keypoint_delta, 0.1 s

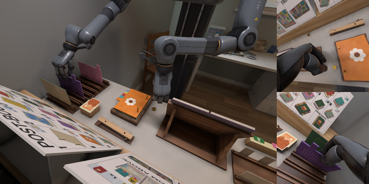R -340 377 546, -3 100 -6, -47 -7 -88, 0, tips 16 39 123, 24 53 124, 6 53 124, -13 41 59. L 113 372 436, 9 90 43, 0 -43 90, 10, tips 17 -33 124, 25 -60 124, 6 -61 125, -14 -61 121. Base. Camera 513, 5 64 77, 100 -8 0

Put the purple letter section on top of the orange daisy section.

R502487499500499501500499501t506532482i499482492m500482489r500500499 L500500500501498504501502496t500500500i500500500m500501499r500500500
